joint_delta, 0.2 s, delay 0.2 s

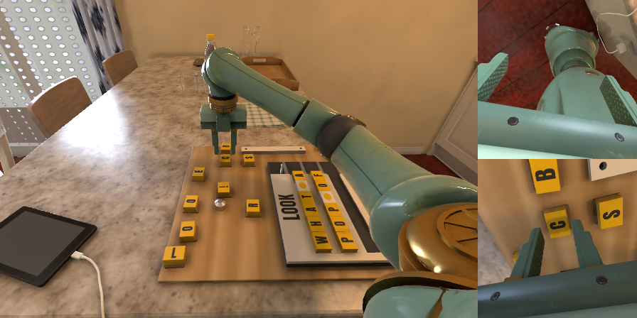R joints 78 52 -48 80 128 -143 -61, 552 -407 57, 0 1 -100, -69 -72 -1, 34. L joints 148 46 -86 114 -96 139 -156, 320 189 315, 0 0 -100, 0 -100 0, 110. Torso joints 275. Base. Head -45 36. Camera 154 -62 406, 57 -57 -59, -71 -71 0

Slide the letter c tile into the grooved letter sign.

R462494521503449533473500 B500500500
